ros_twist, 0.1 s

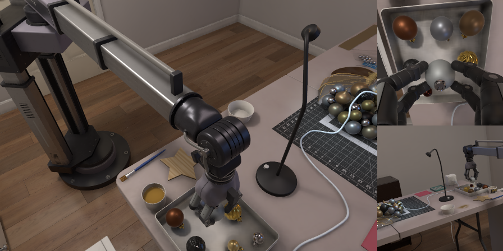R 796 -726 111, 0 0 -100, 74 67 0, 33, tips 19 -25 146, 18 25 146, -18 24 146, -18 -24 146. Camera 773 -1036 701, -8 70 -71, 99 11 -1

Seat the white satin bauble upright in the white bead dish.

twist: {linear: {x: 0.022, y: 0.085, z: 0.001}, angular: {x: 0.00, y: 0.00, z: 0.00}}
gripper: {position: 0.018}
thumb: {thumb_x: 0.000, thumb_y: 0.000, thumb_z: 0.000}
index: {index_x: 0.000, index_y: 0.000, index_z: 0.000}
middle: {middle_x: 0.000, middle_y: 0.000, middle_z: 0.000}
ring: {ring_x: 0.000, ring_y: 0.000, ring_z: 0.000}
